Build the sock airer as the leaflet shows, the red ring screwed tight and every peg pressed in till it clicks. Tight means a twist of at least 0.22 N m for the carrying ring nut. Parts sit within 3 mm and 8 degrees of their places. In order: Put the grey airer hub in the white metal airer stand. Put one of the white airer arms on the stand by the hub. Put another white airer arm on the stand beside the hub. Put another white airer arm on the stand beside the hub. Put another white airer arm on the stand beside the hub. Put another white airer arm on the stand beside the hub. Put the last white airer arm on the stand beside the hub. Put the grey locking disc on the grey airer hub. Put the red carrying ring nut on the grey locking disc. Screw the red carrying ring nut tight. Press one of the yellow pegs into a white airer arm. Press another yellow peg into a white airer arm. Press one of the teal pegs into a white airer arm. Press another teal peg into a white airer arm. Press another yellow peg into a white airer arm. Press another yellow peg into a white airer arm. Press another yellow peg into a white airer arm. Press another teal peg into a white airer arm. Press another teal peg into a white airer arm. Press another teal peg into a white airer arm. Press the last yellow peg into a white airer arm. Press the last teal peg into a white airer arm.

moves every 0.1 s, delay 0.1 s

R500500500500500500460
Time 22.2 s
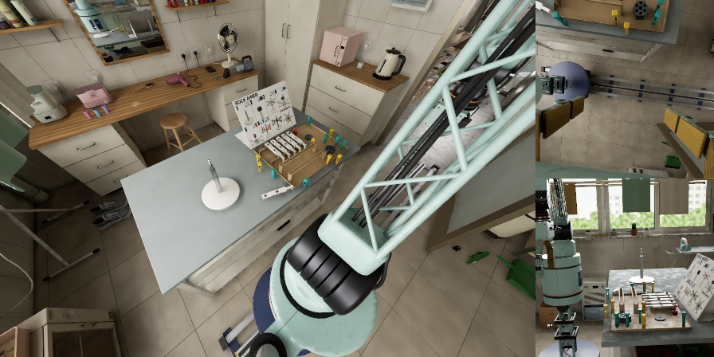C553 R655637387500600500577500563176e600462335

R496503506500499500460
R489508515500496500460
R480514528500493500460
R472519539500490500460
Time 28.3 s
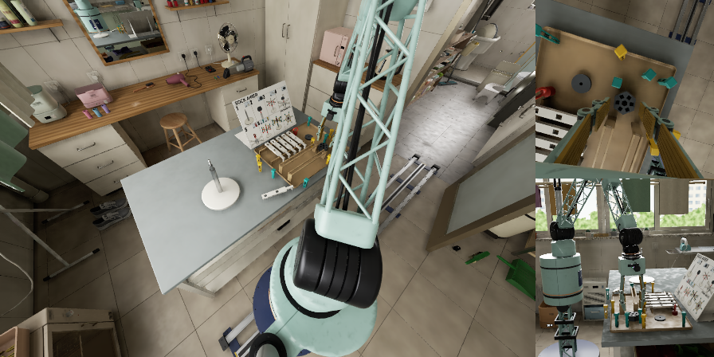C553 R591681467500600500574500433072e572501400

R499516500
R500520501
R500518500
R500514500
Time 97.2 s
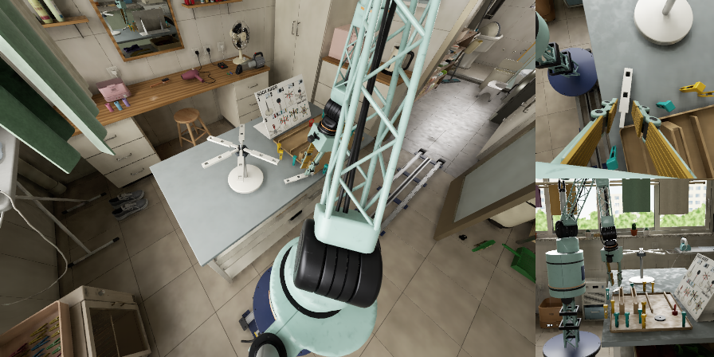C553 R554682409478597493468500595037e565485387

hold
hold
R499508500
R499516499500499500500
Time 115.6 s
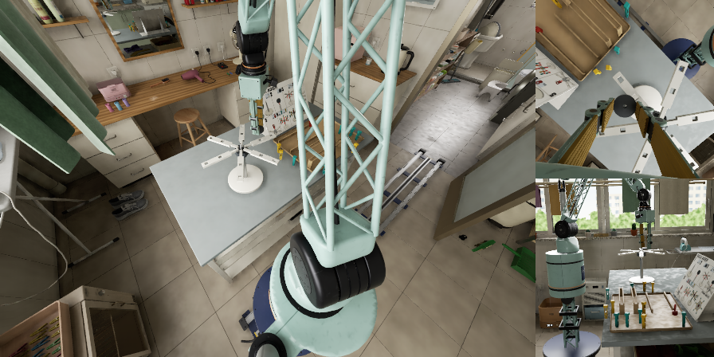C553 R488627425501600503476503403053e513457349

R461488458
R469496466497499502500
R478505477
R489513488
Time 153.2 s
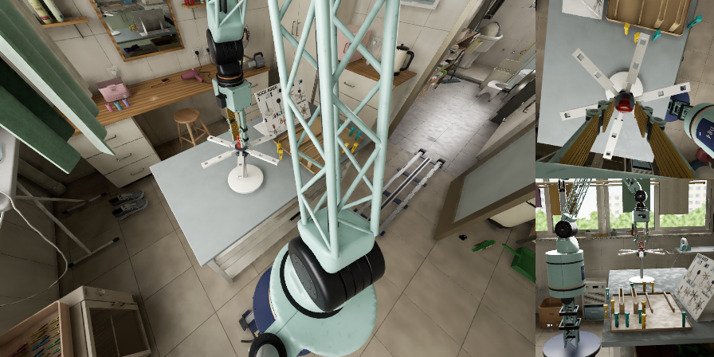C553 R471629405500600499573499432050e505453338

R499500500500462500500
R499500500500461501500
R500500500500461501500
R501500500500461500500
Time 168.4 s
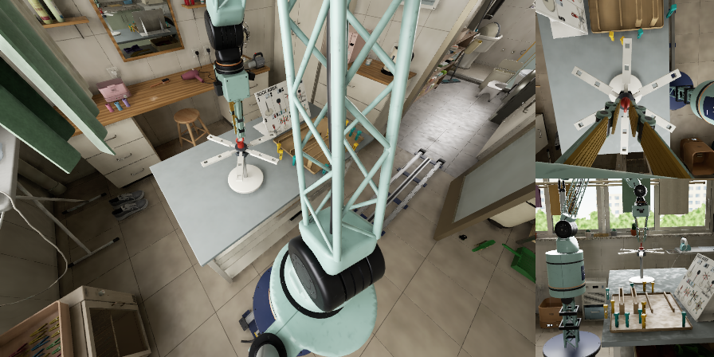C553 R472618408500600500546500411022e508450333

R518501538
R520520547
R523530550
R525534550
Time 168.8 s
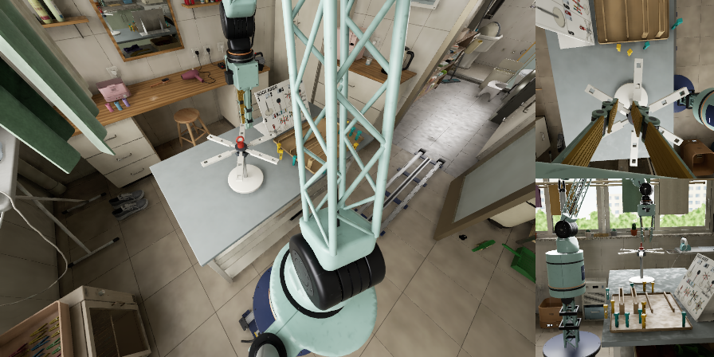C553 R480619425499600499546499411034e510454342

R526536549
R530538543502501499500
R534541538
R538544532
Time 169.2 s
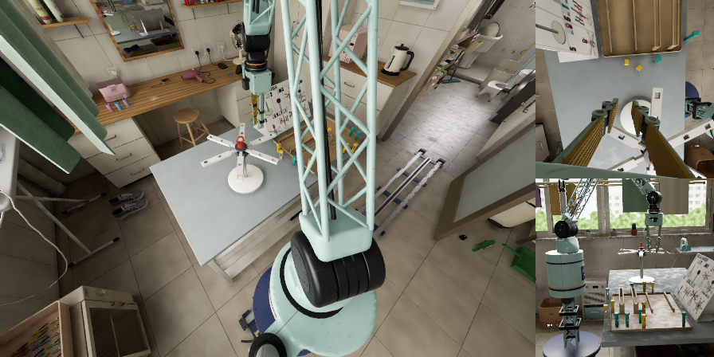C553 R490633443499600497545497411034e512466365

R541544525
R544544520
R543544516
R535543512
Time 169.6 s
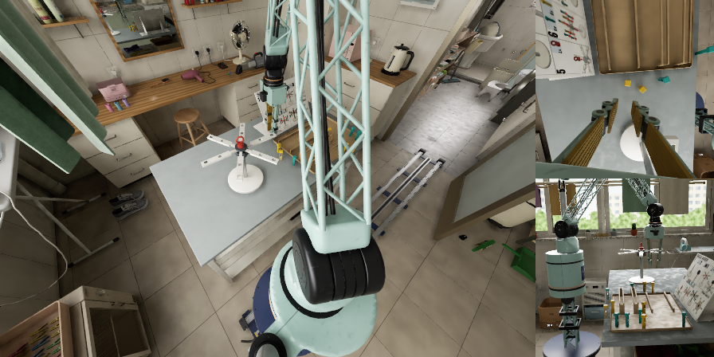C553 R510655456499600497545498411034e520478382

R526540508
R514531504
R506521501
R501511500
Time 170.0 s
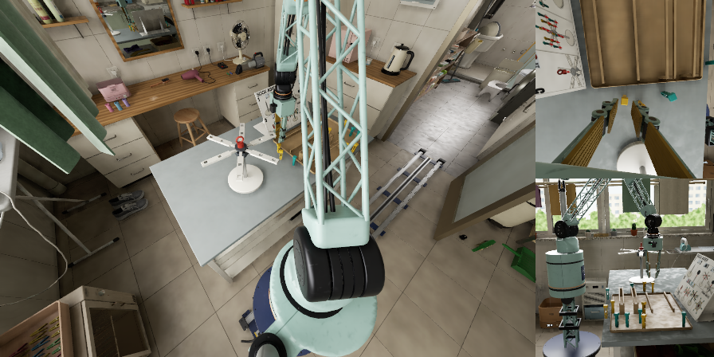C553 R518669459499600498545498411034e525488393

hold
hold
hold
hold
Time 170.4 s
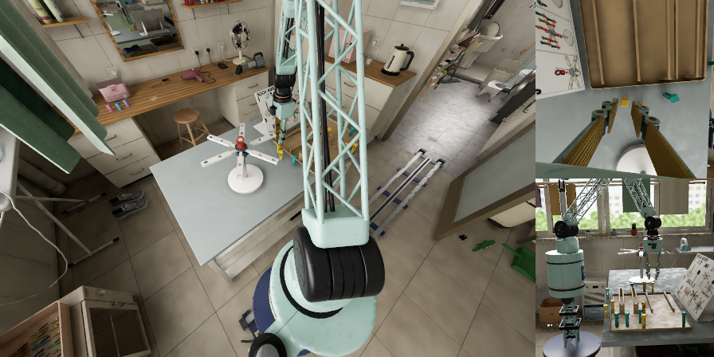C553 R519672459500600499545499411034e525489394

R501507500501500500500
R500513501
R500515501
R500513500
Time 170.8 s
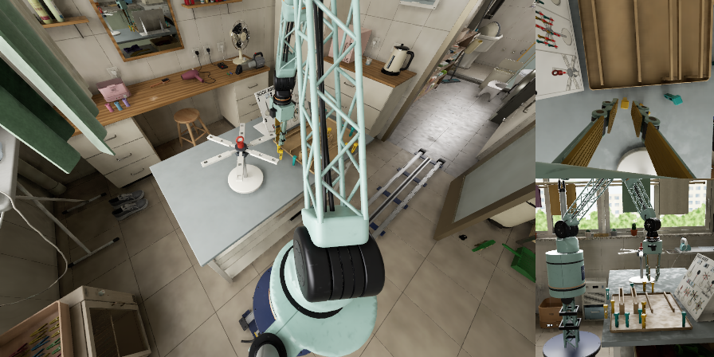C553 R519675459500600500545500411034e525491395

R500511500
R500510500
hold
hold
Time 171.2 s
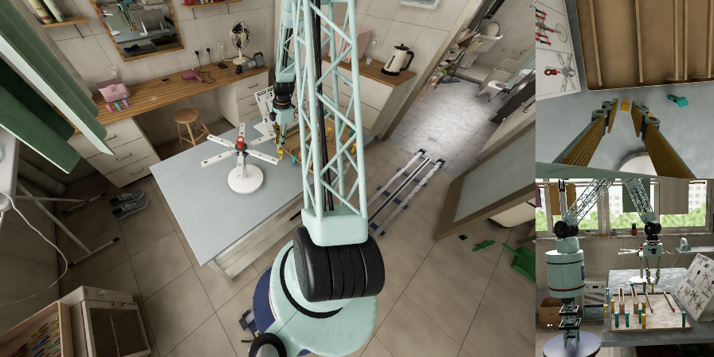C553 R519680459500600500545500411034e525494398

hold
R500501500500500500466
R500501500
hold
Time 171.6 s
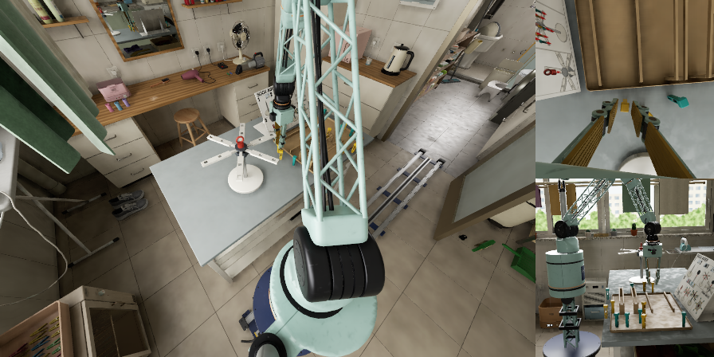C553 R519680459500600500545500411034e525495399

hold
hold
hold
hold
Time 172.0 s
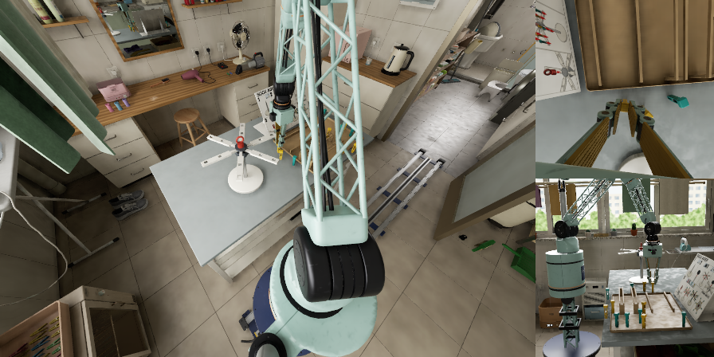C553 R519680459500600500545500411019e525495399

hold
R500487500
R500472500
R500459499
R500457500
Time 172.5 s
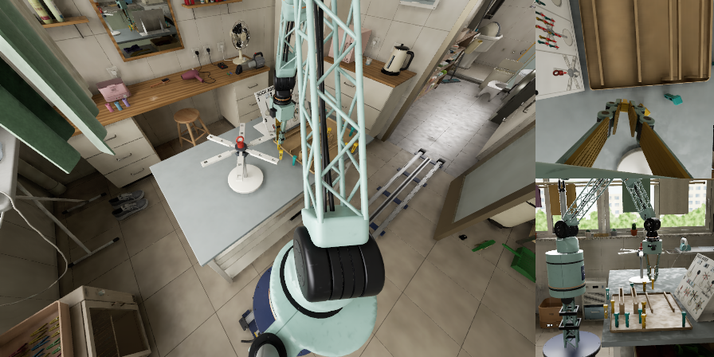C553 R519672459500600501545501411019e525491395

R500465500
R500477501
R500490501
hold
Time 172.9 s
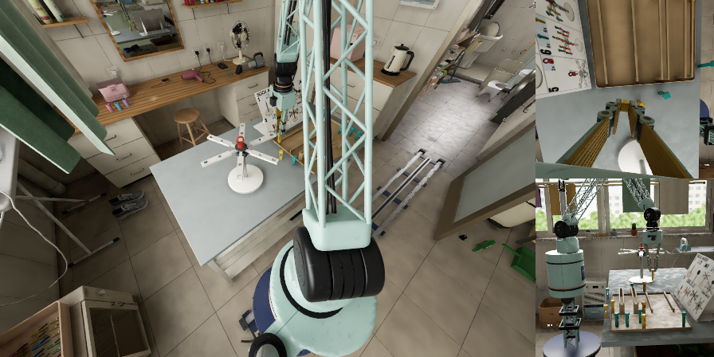C553 R519659459500600501545501411019e526482386

hold
hold
R498487498
R493473494501499500500
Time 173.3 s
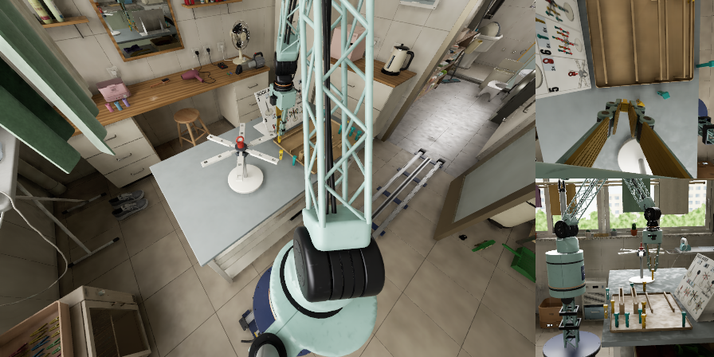C553 R519658459500600500545500411019e526481386

R483460483
R474454475499499500500
R469450470498498500500
R469450469498498500500
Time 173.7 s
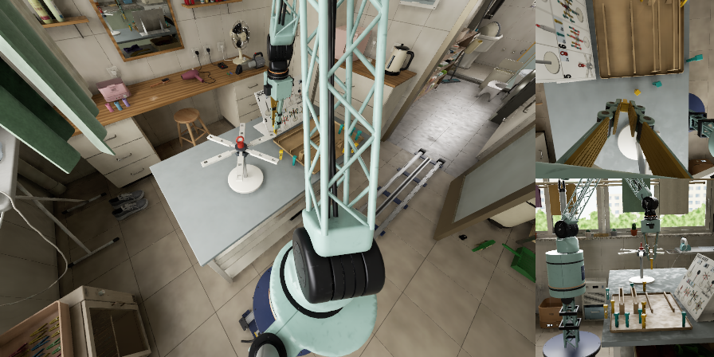C553 R511639451500600502546502411019e523470373

R468451470498498500500
R468450469
R467452468497498501500
R465454466497498501500
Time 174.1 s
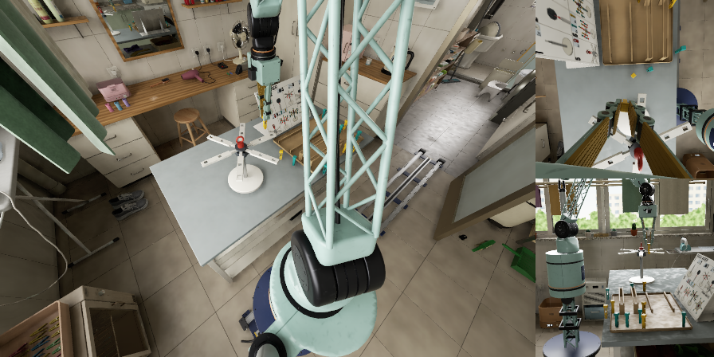C553 R498620439501600503548502412019e518457351

R461461463497498501500
R458468460497498501500
R455478457498498501500
R453488455498498501500
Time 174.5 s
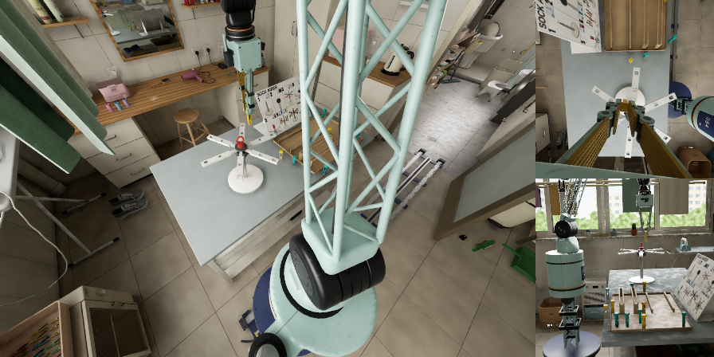C553 R479601420501600503551502414019e515448331

R451497454498498501500
R453503455497498502500
R460511461497498502500
R469517470
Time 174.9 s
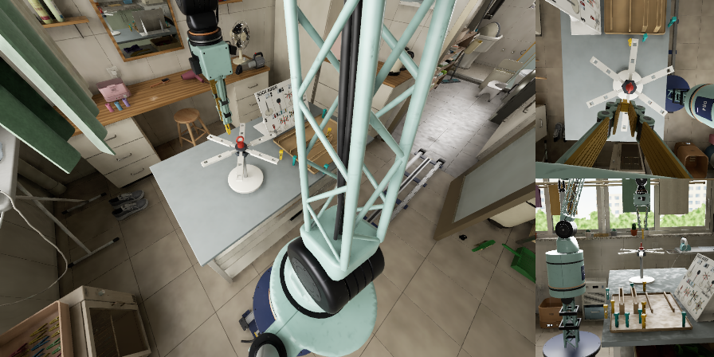C553 R461599403502600503553502415019e509445319

R479521480
R487523487498499502500
R492525493
R495526496
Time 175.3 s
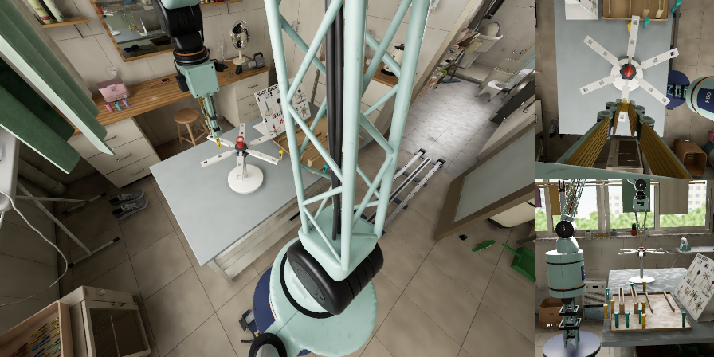C553 R451608392502600502555500416019e503446319

R498523497
R499519499
R500510500
hold
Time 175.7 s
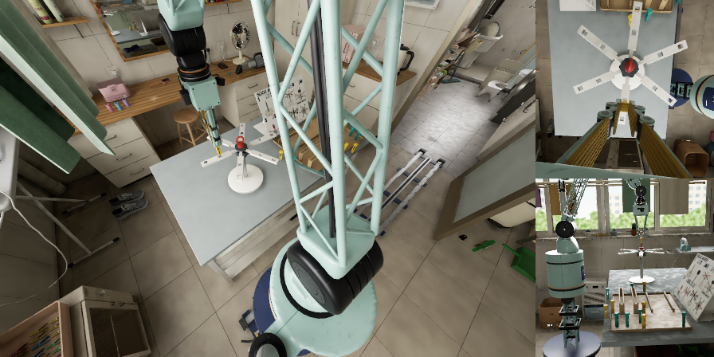C553 R450618391501600501555500416019e499449325

hold
hold
hold
R499504500
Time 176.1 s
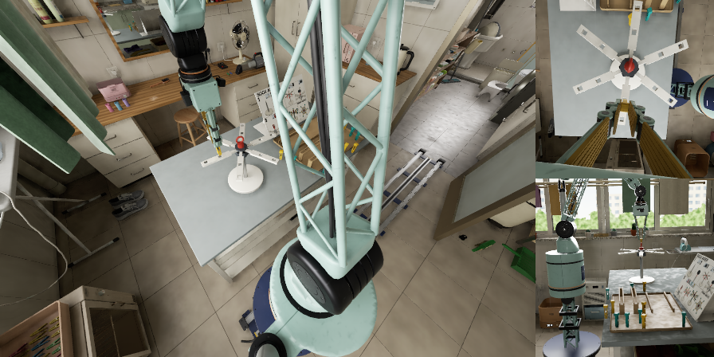C553 R450619391501600501555501416019e499449325

R499508500500500501500
R499509500
R500506500
R500503500
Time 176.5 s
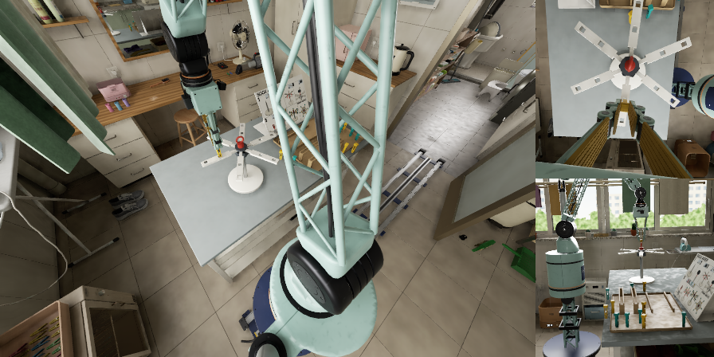C553 R450622391500600501555501416019e498450326

hold
R500500500
hold
R500502500
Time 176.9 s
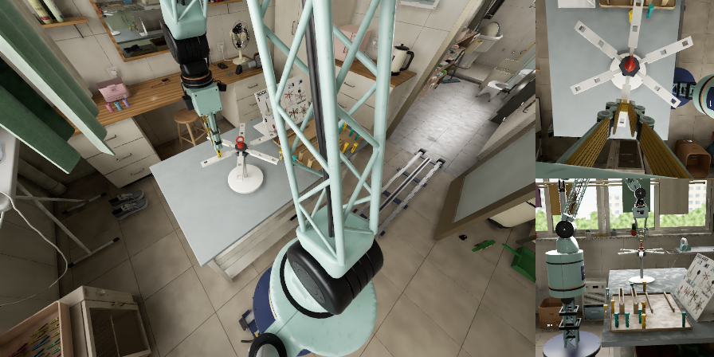C553 R450622391500600501555501416019e497450327

R500510500
R500519500
R500523501
R500522500501501500500
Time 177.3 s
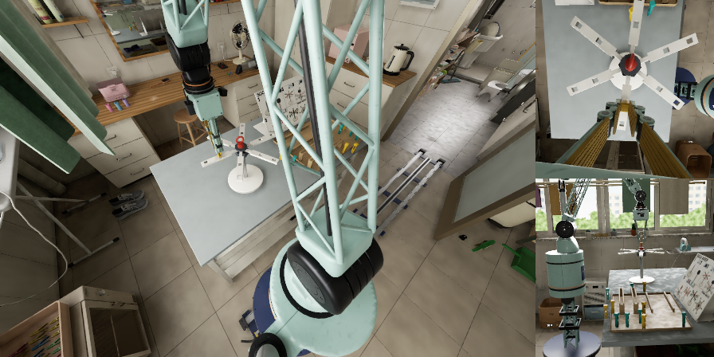C553 R450627391500600501555501416019e495452330

R500516500
R500511501501501500500
R500509501
R500509501500501500500
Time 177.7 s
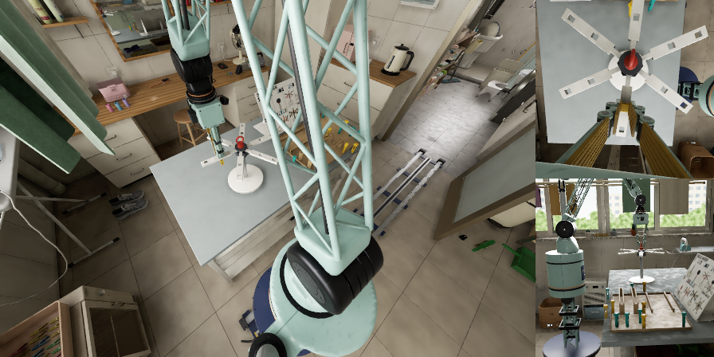C553 R449634391500600501554501416019e491455334

R500506500
hold
hold
R500502501
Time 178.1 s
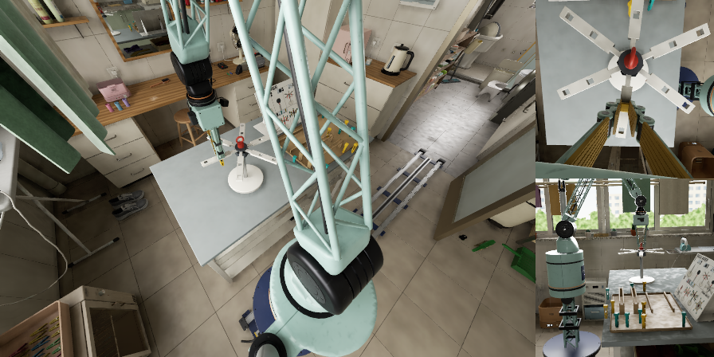C553 R449636391500600501553501415019e490456335

R500501501500500501514
R500501501500500501512
hold
hold
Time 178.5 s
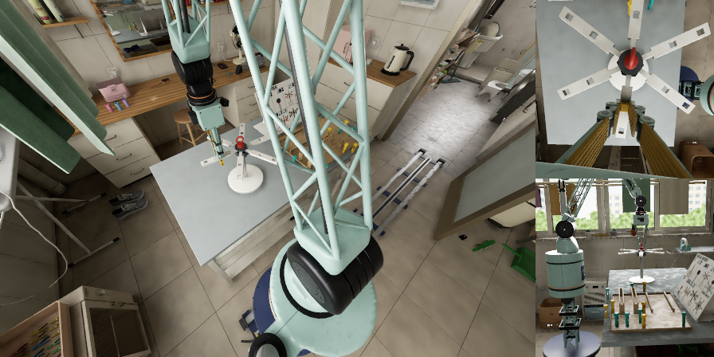C553 R449636392500600501553501415024e491456336

hold
hold
hold
hold
R501488500
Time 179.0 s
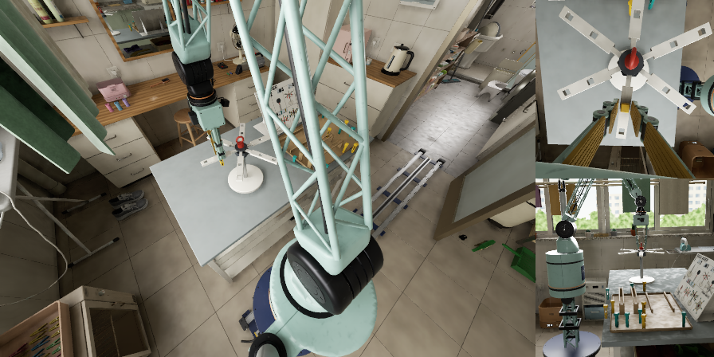C553 R449636392500600501553501415031e491456336

R502474501
R509461505
R516457512500502500503
R529464522499508499500
